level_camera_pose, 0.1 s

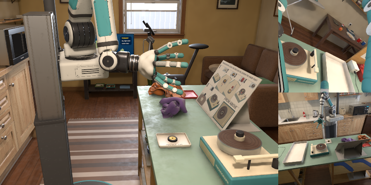R 148 204 845, 99 7 -9, -11 29 -95, 158, tips 0 -90 147, 85 -28 147, 53 73 147, -53 73 147, -85 -28 147. Base. Camera 573, 0 33 94, 100 -1 0
R537551461599507491489529405158t500500500i500500500m500500500r500500500l500500500 B500500500

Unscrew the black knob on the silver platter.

R537551462 B520525500
